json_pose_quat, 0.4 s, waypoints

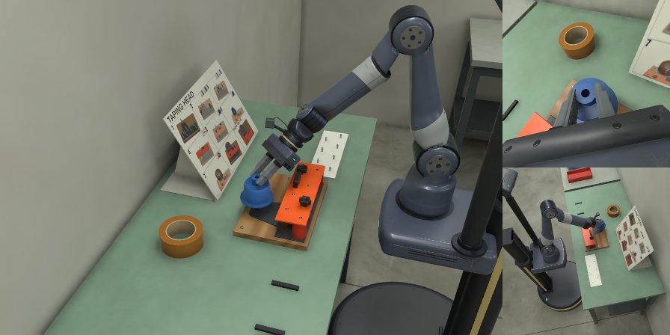R 519 170 137, 54 52 -66, 70 -72 0, 27. Base. Camera 178 1280 997, 25 -78 -58, -95 -30 -1
{"arm": {"position": [0.519, 0.170, 0.137], "rotation": [0.154, -0.845, -0.342, -0.380], "gripper": 0.027}, "base": [0.000, 0.000, 0.000]}

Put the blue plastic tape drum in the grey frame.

{"arm": {"position": [0.518, 0.170, 0.094], "rotation": [0.153, -0.845, -0.343, -0.381], "gripper": 0.000}}
